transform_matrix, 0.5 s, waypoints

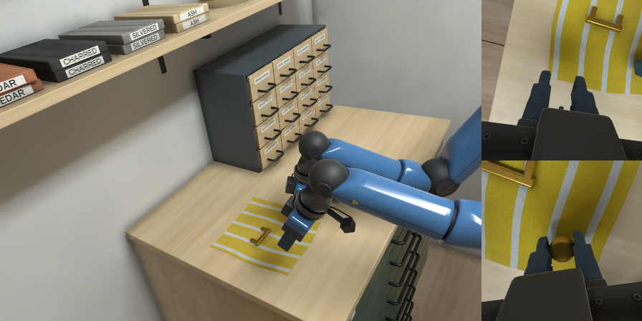R 615 -362 937, 25 -7 -97, -28 -96 0, 29. L 675 -208 1004, 35 -31 -88, -66 -75 0, 28. Camera 790 439 1633, -5 -85 -52, -98 15 -15
right matrix: 0.926 -0.281 0.252 0.615 -0.272 -0.960 -0.069 -0.362 0.261 -0.005 -0.965 0.937; gripper: 0.029
left matrix: 0.666 -0.657 0.353 0.675 -0.579 -0.754 -0.309 -0.208 0.469 0.001 -0.883 1.004; gripper: 0.028

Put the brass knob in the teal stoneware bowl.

right matrix: 0.851 -0.413 0.326 0.562 -0.388 -0.911 -0.141 -0.393 0.355 -0.007 -0.935 1.005; gripper: 0.000
left matrix: 0.666 -0.657 0.353 0.675 -0.579 -0.754 -0.309 -0.207 0.469 0.001 -0.883 1.004
